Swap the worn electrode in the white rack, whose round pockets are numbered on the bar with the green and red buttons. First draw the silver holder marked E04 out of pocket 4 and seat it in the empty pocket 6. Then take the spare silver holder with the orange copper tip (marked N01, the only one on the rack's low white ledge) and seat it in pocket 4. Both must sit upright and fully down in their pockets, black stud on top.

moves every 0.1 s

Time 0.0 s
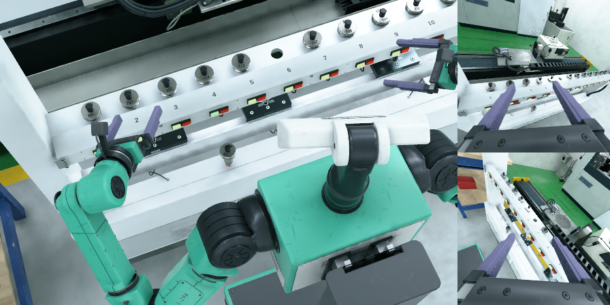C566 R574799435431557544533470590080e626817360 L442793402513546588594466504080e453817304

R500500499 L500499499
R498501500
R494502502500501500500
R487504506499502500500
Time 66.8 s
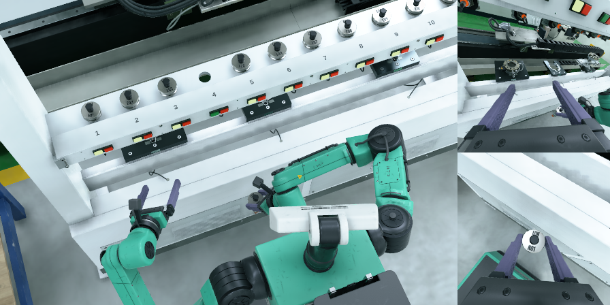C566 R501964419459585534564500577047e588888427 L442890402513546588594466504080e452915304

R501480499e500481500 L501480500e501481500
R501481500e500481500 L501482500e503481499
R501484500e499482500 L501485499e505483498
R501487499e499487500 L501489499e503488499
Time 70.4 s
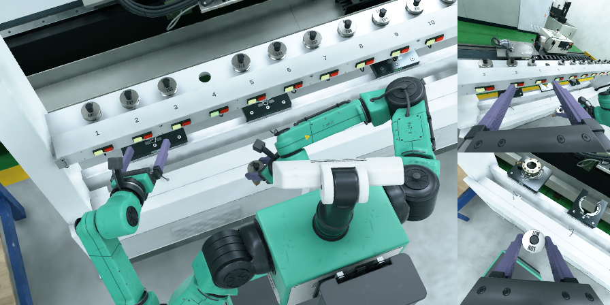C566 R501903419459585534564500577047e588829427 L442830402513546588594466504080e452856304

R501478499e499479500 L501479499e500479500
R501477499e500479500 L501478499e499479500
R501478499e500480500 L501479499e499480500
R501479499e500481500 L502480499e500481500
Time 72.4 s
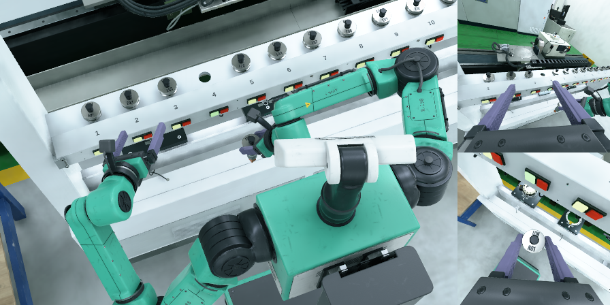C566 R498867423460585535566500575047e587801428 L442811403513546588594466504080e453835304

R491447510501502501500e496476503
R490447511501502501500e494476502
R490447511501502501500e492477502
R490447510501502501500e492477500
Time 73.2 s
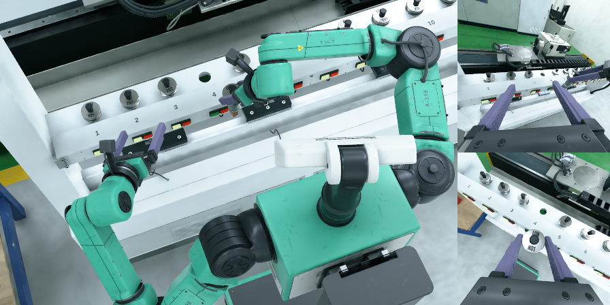C566 R487823434461584537570500571047e580781428 L442811402513546588594466504080e453835304

R479472533501504501500
R477487543501509501500
R477493547501511501500
R478496545502512501500
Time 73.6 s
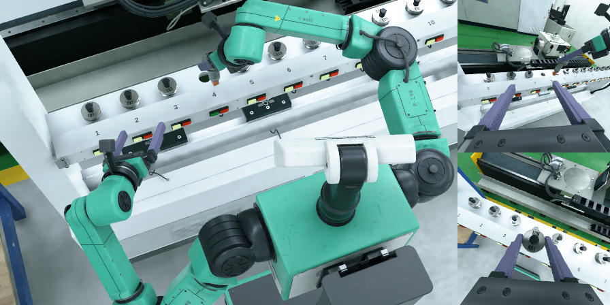C566 R475818452467585542579500562047e568779426 L442811403513546588594466504080e453835304

R482503538502511501500
R487511529501508501500
R493519518501505501500
R498523509
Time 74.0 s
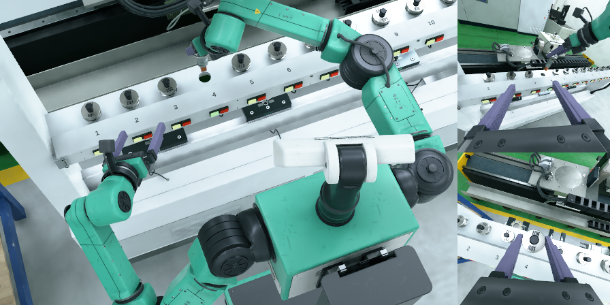C566 R469825464471584546585500553047e557781423 L442811403513546588594466504080e453835304

R501520503
R502513499
R502505498
hold
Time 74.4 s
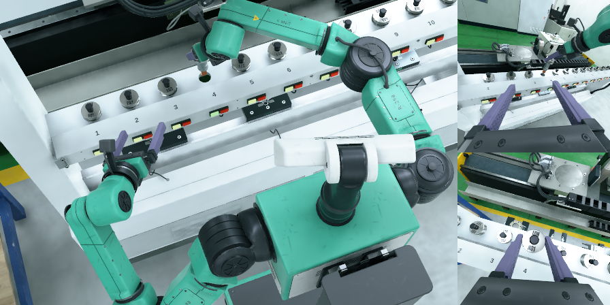C566 R469830464471584546585500553047e557784424 L442811403513546588594466504080e453835304

hold
hold
hold
hold
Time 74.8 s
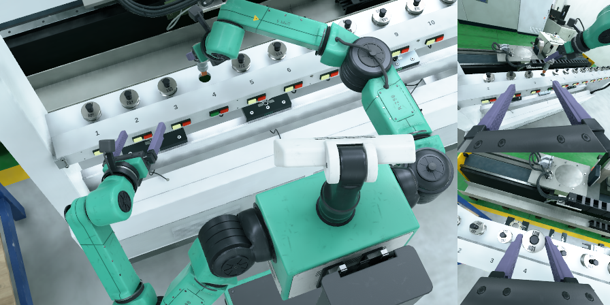C566 R469830464471584546585500553047e557784424 L442811403513546588594466504080e453835304

R503497498
hold
R503497498501501500500
R502497498
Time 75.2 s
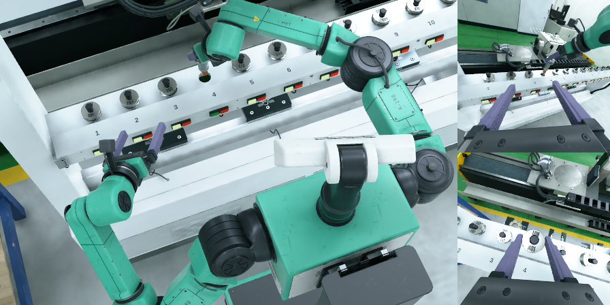C566 R469830464472584547585500552047e558784424 L442811403513546588594466504080e453835304

hold
hold
hold
hold
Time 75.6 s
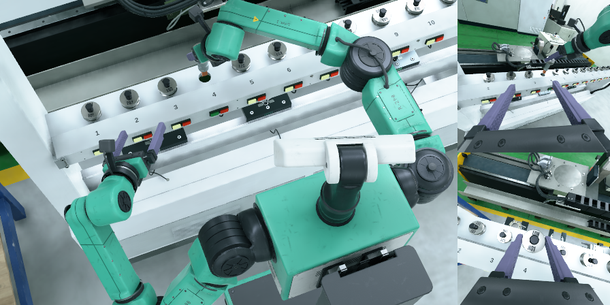C566 R469830464472584547585500552047e557784424 L442811403513546588594466504080e453835304

hold
hold
hold
R502501499
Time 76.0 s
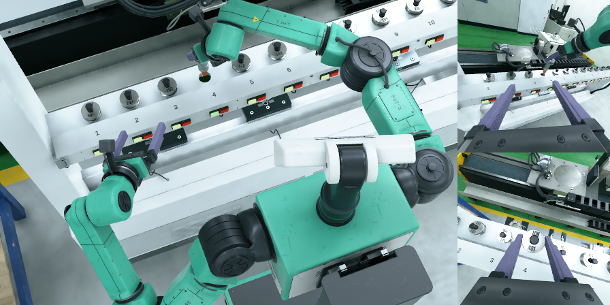C566 R469830464472584547585500552047e557784424 L442811403513546588594466504080e453835304

R503506499
R503513499
R502518499
R502517499
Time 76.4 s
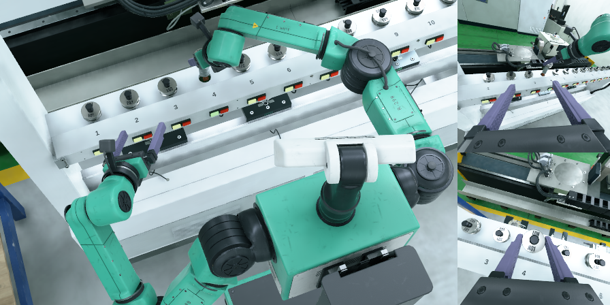C566 R469838464472584547585500552047e558787424 L442811403513546588594466504080e453835304

R502513498
R502508499
R502506499
hold
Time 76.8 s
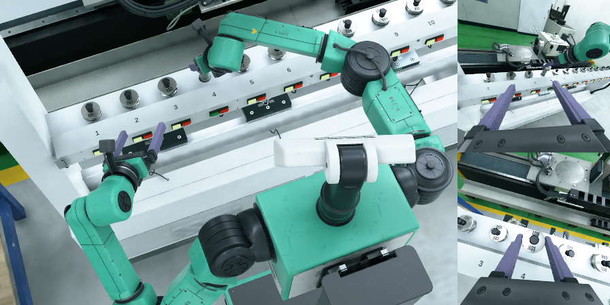C566 R469843464472584547585500552047e558789425 L442811403513546588594466504080e453835304

hold
hold
hold
R501502498
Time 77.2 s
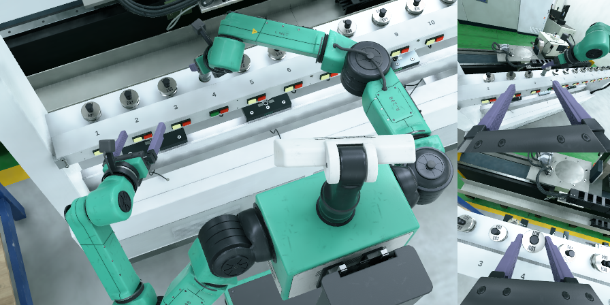C566 R469843464472584547585500552047e558789425 L442811403513546588594466504080e453835304

R501507498
R502515499
R502520499
R502518498
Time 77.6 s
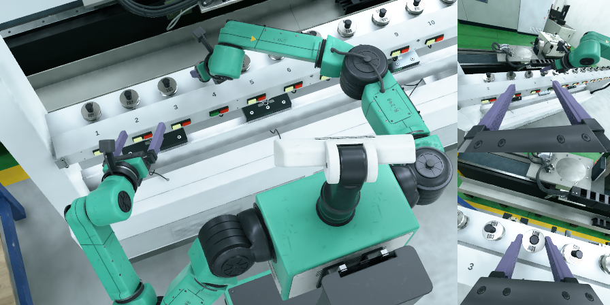C566 R469850464472584547585500552047e558793424 L442811403513546588594466504080e453835304

R502512498
R502508498
R502505499
R502502499
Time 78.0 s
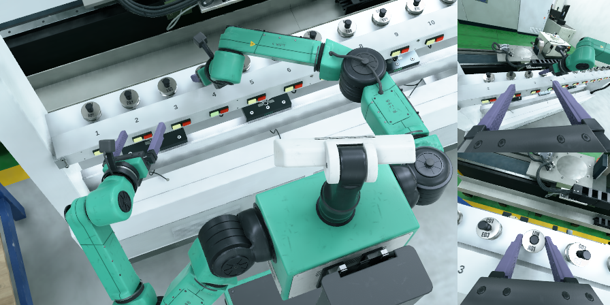C566 R470855464472584547585500552047e557795424 L442811403513546588594466504080e453835304

hold
hold
hold
R501498499
R501499499
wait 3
R501501499500500500519
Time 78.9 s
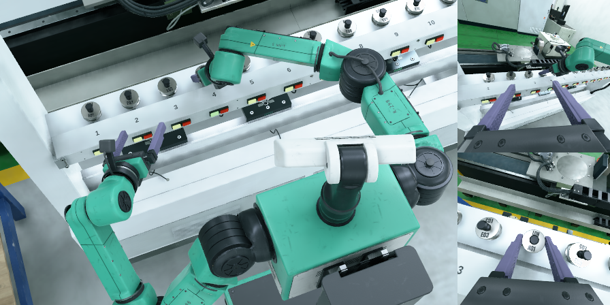C566 R469855464472584547585500552047e557795424 L442811403513546588594466504080e453835304

hold
hold
hold
R502499499
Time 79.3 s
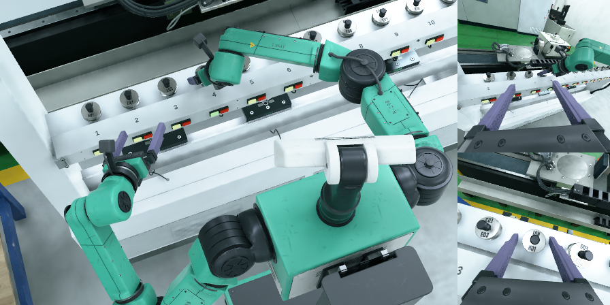C566 R469856464472584547585500552066e557796424 L442811402513546588594466504080e453835304

R502498499
R502495499
R502491498
R503484497
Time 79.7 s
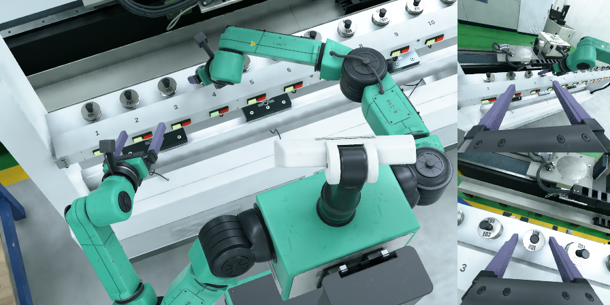C566 R470853464472584547585500552066e558795424 L442811402513546588594466504080e453835304

R503474496
R505466492500500500504
R508461487
R510461485500500500505
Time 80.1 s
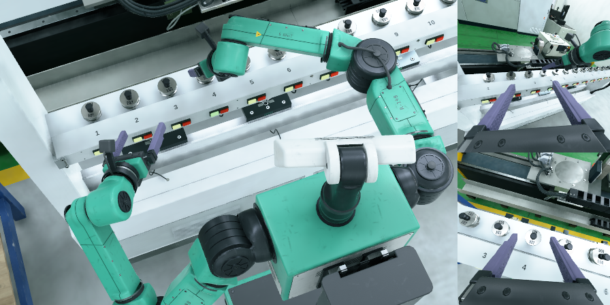C566 R472840461471584547585500552070e561788426 L442811403514546588594466504080e453835304

R511466483
R510475486
R506484491
R503491494
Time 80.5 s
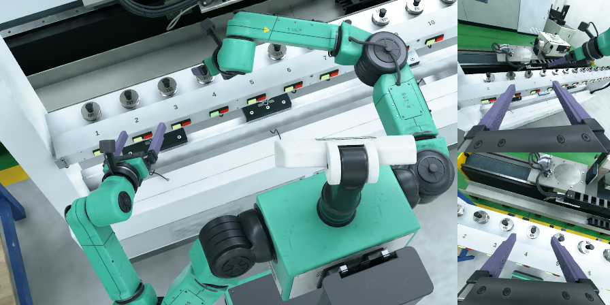C566 R475829455471583547585500552074e564783426 L442811402513546588594466504080e453835304

hold
R502499499500500500505
hold
hold
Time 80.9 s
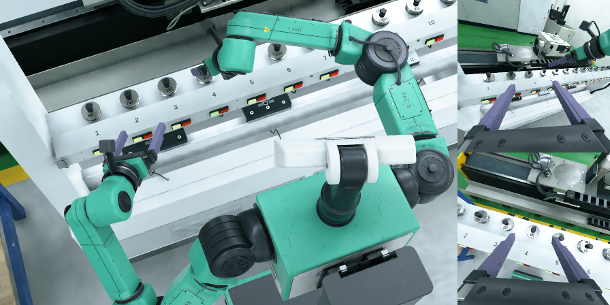C566 R475828454471584547585500552079e565782426 L442811402513546588594466504080e453835304

R501499499500500500497
hold
hold
hold
